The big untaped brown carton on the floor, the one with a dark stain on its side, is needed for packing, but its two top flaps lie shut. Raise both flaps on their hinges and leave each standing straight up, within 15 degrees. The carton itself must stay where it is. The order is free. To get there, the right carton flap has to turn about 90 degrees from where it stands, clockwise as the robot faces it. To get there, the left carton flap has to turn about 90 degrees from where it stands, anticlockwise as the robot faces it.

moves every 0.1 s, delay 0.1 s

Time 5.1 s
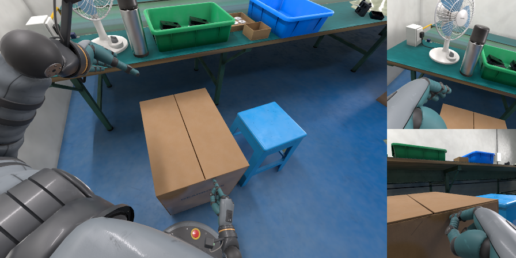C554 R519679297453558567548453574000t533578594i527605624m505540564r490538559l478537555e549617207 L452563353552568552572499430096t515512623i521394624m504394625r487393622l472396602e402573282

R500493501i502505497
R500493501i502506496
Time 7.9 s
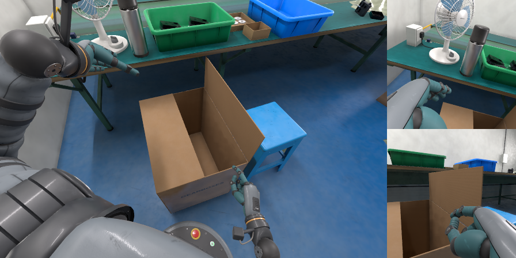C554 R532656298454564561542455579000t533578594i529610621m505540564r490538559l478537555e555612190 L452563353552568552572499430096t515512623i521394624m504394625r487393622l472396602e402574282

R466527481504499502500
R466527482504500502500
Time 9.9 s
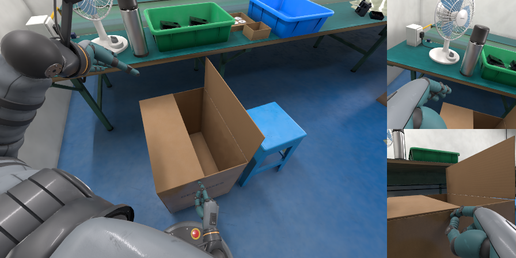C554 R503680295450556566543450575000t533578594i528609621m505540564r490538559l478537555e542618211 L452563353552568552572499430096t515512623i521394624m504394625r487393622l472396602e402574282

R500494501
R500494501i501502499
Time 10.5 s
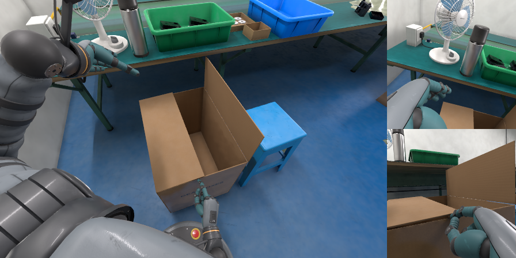C554 R503676296450557566543450575000t533578594i528608622m505540564r490538559l478537555e544618208 L452563353552568552572499430096t515512623i521394624m504394625r487393622l472396602e402574282

R495483508i501504498
R494479508500498499500i501504498
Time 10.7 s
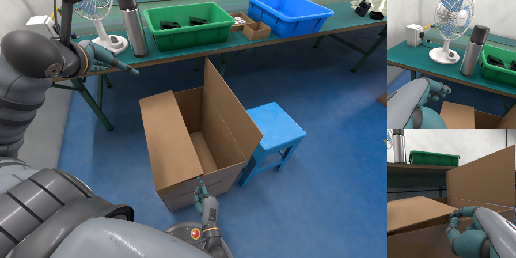C554 R502673298450557566543450575000t533578594i529609622m505540564r490538559l478537555e544618206 L452563353552568552572499430096t515512623i521394624m504394625r487393622l472396602e402574282

R493474506500494499500i501504498
R491468502499491499500
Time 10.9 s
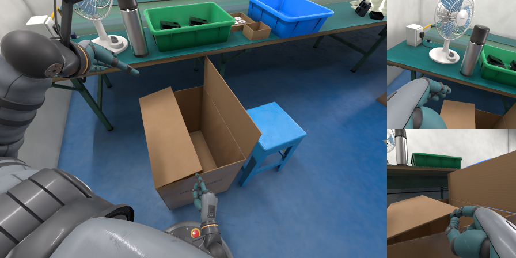C554 R500668299449557565540449576000t533578594i529609621m505540564r490538559l478537555e543617204 L452563353552568552572499430096t515512623i521394624m504394625r487393622l472396602e402574282

R488463498498488499500i501504499
R482461494499486499500
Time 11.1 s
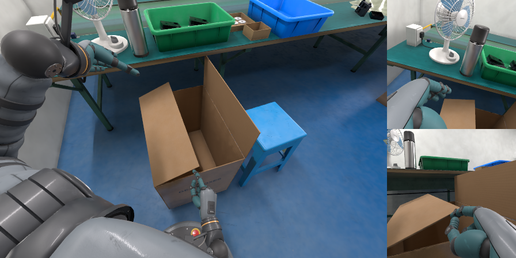C554 R498660299445558560534450580000t533578594i529610621m505540564r490538559l478537555e543616200 L452563353552568552572499430096t515512623i521394624m504394625r487393622l472396602e402574282

R477462490499485498500i500499500
R472465487498485498500i499497501
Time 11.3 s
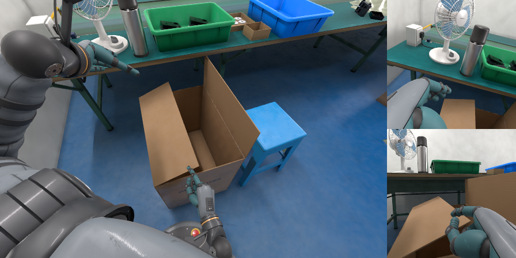C554 R493651298439560553524451584000t533578594i530614620m505540564r490538559l478537555e544615197 L452563353552568552572499430096t515512623i521394624m504394625r487393622l472396602e402574282

R467469486498484499500i499497501
R464475486499483499500
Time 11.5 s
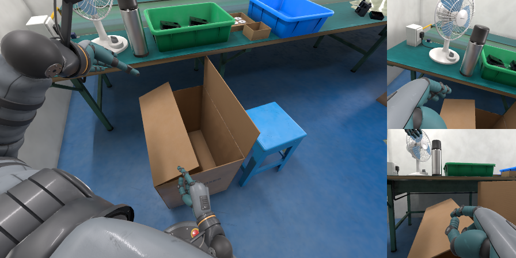C554 R486644294435562544513452587000t533578594i529611621m505540564r490538559l478537555e544615194 L452563353552568552572499430096t515512623i521394624m504394625r487393622l472396602e402574282

R462483486499483499500
R466490488498486499500
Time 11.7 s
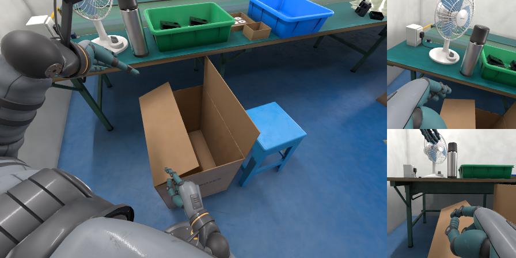C554 R478639291430563535501453588000t533578594i529610621m505540564r490538559l478537555e544615196 L452563353552568552572499430096t515512623i521394624m504394625r487393622l472396602e402574282

R474495491499489499500e503504516
R490498493500493500500e514503513
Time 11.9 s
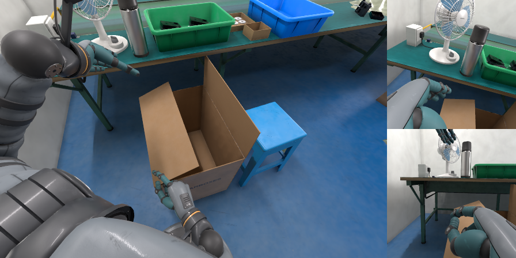C554 R470637288428564527492454588000t533578594i529610621m505540564r490538559l478537555e544616198 L452563353552568552572499430096t515512623i521394624m504394625r487393622l472396602e402573282

R511500494e522500505
R527499493e531497498
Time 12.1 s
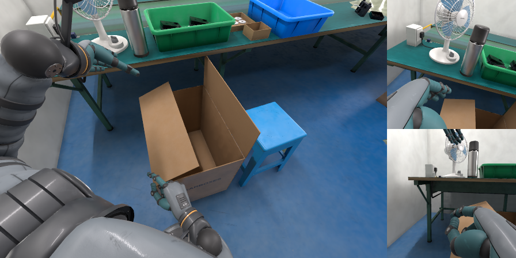C554 R470637287427564524488454588000t533578594i529610621m505540564r490538559l478537555e547617201 L452563353552568552572499430096t515512623i521394624m504394625r487393622l472396602e402573282

R537500490
R540500485
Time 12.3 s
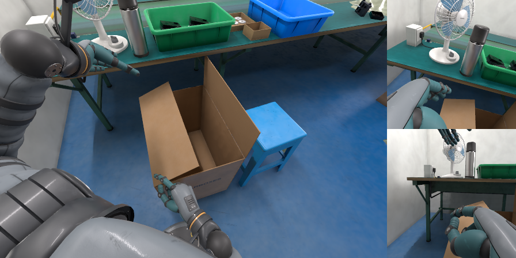C554 R477637285427564524488454588000t533578594i529610621m505540564r490538559l478537555e553616201 L452563353552568552571499430096t515512623i521394624m504394625r487393622l472396602e402573282

R539500480
R531500478500500500500
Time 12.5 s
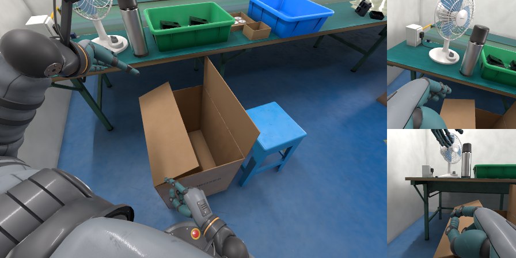C554 R486637282427564524488454588000t533578594i529610621m505540564r490538559l478537555e563613199 L452563353552568552571499430096t515512623i521394624m504394625r487393622l472396602e402573283

R521500478
R511500483
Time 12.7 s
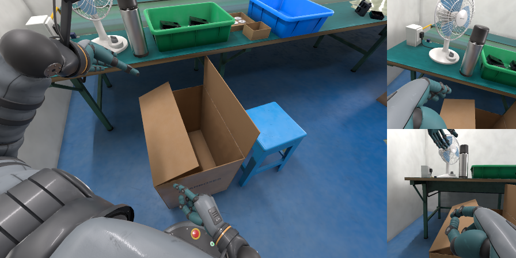C554 R492637277427564524488454588000t533578594i529610621m505540564r490538559l478537555e571609195 L452563353552568552571499430096t515512623i521394624m504394625r487393622l472396602e402573283

hold
hold
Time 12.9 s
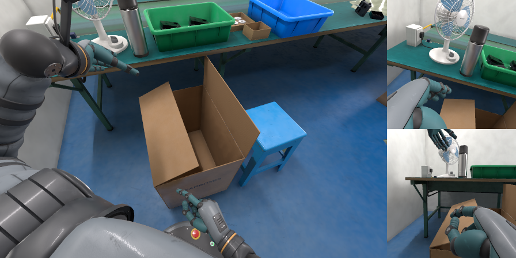C554 R494637274427564524488454588000t533578594i529610621m505540564r490538559l478537555e574606193 L452563353552568552571499430096t515512623i521394624m504394625r487393622l472396602e402574283

hold
hold
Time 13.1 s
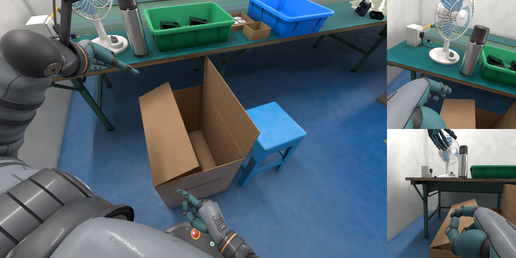C554 R494637274427564524488454588000t533578594i529610621m505540564r490538559l478537555e575606193 L452563353552568552572499430096t515512623i521394624m504394625r487393622l472396602e402574282

hold
R501500499
R501500498
hold
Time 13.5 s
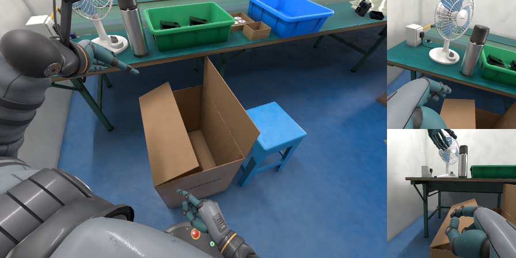C554 R494637274427564524488454588000t533578594i529610621m505540564r490538559l478537555e575606193 L452563353552568552572499430096t515512623i521394624m504394625r487393622l472396602e402573283

hold
R501502500
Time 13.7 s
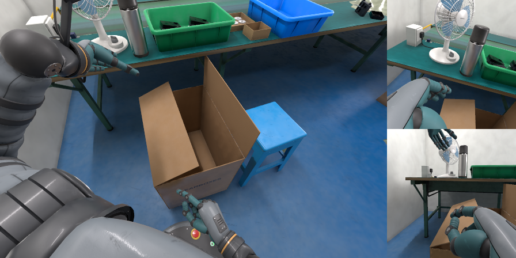C554 R494637274427564524488454588000t533578594i529610621m505540564r490538559l478537555e575606193 L452563353552568552572499430096t515512623i521394624m504394625r487393622l472396602e402573283

R502512505499501500500
R504524512497502500500
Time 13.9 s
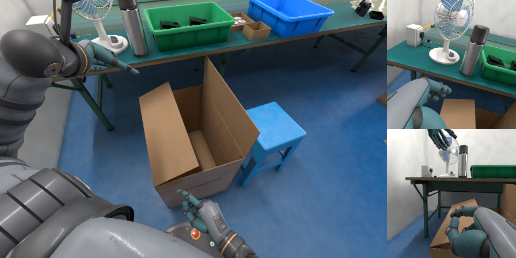C554 R494638274427564524488454588000t533578594i529610621m505540564r490538559l478537555e575606193 L452563353552568552572499430096t515512623i521394624m504394625r487393622l472396602e402573283

R506535517497503501500
R508542519497505501500
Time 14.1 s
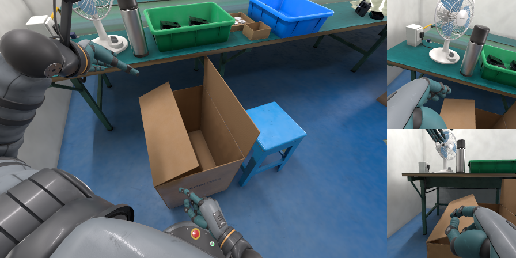C554 R495645278427565523490457590000t533578594i529610621m505540564r490538559l478537555e575607196 L452563353552568552572499430096t515512623i521394624m504394625r487393622l472396602e402573283

R508545519496507501500
R507545519496508502500
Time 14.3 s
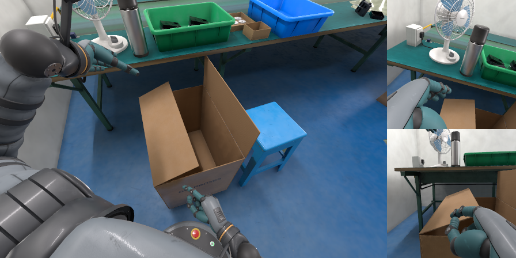C554 R497655282428565525495459591000t533578594i529610621m505540564r490538559l478537555e574609202 L452563353552568552572499430096t515512623i521394624m504394625r487393622l472396602e402573282

R505540520496508503500
R503532521497507502500
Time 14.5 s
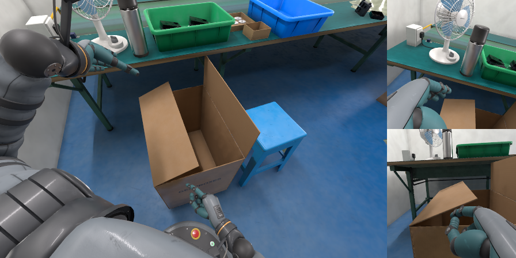C554 R498667288428563527503463593000t533578594i529610621m505540564r490538559l478537555e569613210 L452563353552568552572499430096t515512623i521394624m504394625r487393622l472396602e402573282

R498519523498505500500
R494505525
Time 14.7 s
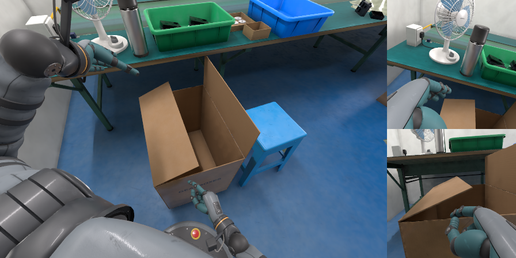C554 R498671292428563529506464593000t533578594i529610621m505540564r490538559l478537555e568614213 L452563353552568552572499430096t515512623i521394624m504394625r487393622l472396602e402573282

R494493523501498499500
R494485518501496499500
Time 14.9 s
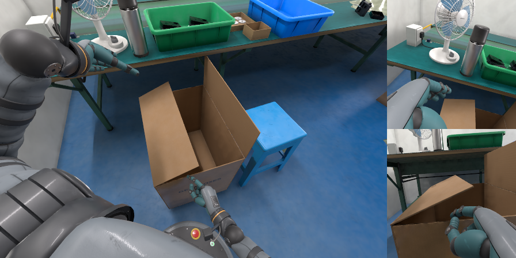C554 R497671298428563529506464593000t533578594i529610621m505540564r490538559l478537555e565615217 L452563353552568552572499430096t515512623i521394624m504394625r487393622l472396602e402573282

R494477512501495499500
R494470506503493498500
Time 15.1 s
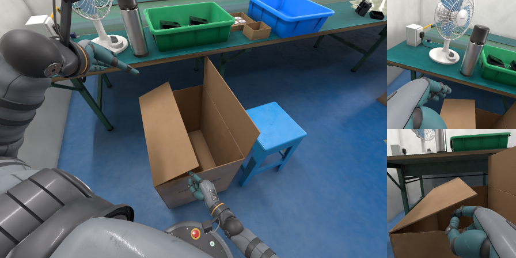C554 R495667301428564527503464593000t533578594i529610621m505540564r490538559l478537555e565614221 L452563353552568552572499430096t515512623i521394624m504394625r487393622l472396602e402573282

R490463501503490498500
R483457497503488498500
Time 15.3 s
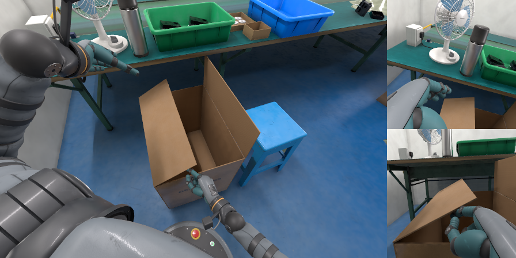C554 R493660302427564524496461592000t533578594i528609622m505540564r490538559l478537555e568613222 L452563353552568552572499430096t515512623i521394624m504394625r487393622l472396602e402573282

R475458494504488498500
R468462491504487498500
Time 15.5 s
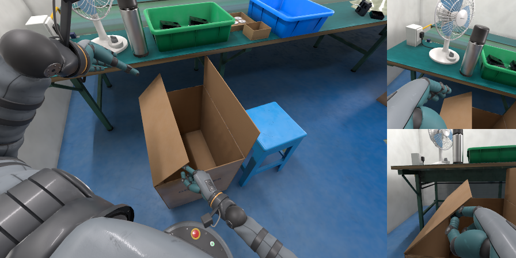C554 R489650301427565519487459590000t533578594i528609622m505540564r490538559l478537555e571612224 L452563353552568552572499430096t515512623i521394624m504394625r487393622l472396602e402573282

R461469490504487498500
R458477489504487498500
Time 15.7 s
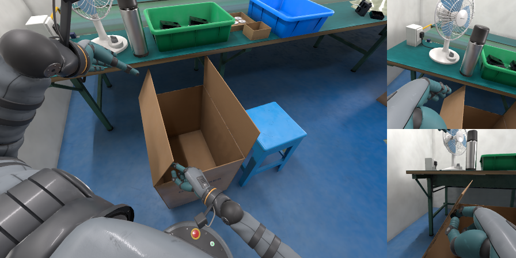C554 R481642299426566513477457587000t533578594i528609622m505540564r490538559l478537555e571611226 L452563353552568552572499430096t515512623i521394624m504394625r487393622l472396602e402574282

R464485490503490498500i501501499
R476492492502493499500
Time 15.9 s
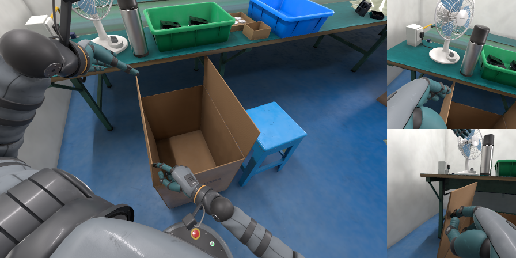C554 R472638297426567508468455584000t533578594i528610622m505540564r490538559l478537555e567612230 L452563353552568552572499430096t515512623i521394624m504394625r487393622l472396602e402574282

R498497497503497498500
R521499503503500497500i501500500
